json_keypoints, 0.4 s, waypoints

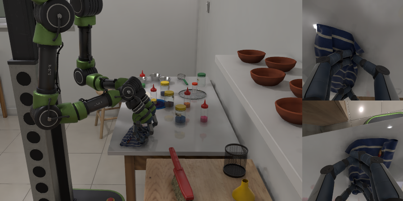R 373 -70 24, 2 0 -100, -100 4 -2, 0, tips 0 -2 141, 12 2 144, -12 4 145. L 378 44 14, -2 0 -100, 100 -4 -2, 3, tips 0 9 141, 12 -11 144, -12 -11 144. Base. Camera 507 -1347 728, -7 93 -37, 100 7 -1
{"right": {"points": [370.7, -70.0, 143.5, 382.9, -70.5, 23.7, 362.9, -69.7, 23.4], "thumb": [0.0, -2.0, 141.4], "index": [11.5, 2.3, 143.9], "middle": [-11.5, 3.5, 144.5]}, "left": {"points": [380.3, 43.8, 133.6, 389.5, 43.4, 13.4, 366.3, 44.2, 13.9], "thumb": [0.0, 9.3, 140.9], "index": [11.5, -11.0, 143.6], "middle": [-11.5, -11.0, 143.6]}, "base": [0.0, 0.0, 0.000]}

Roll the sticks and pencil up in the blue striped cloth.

{"right": {"points": [370.9, -70.1, 143.3, 383.2, -70.6, 23.5, 363.1, -69.8, 23.1], "thumb": [0.0, 11.6, 133.6], "index": [11.5, -8.2, 138.7], "middle": [-11.5, -8.8, 138.4]}, "left": {"points": [376.2, 44.0, 131.0, 383.8, 43.5, 10.8, 363.8, 44.3, 11.2], "thumb": [0.0, 4.4, 141.1], "index": [11.5, -5.9, 143.4], "middle": [-11.5, -5.8, 143.4]}, "base": [0.0, -0.1, 0.000]}
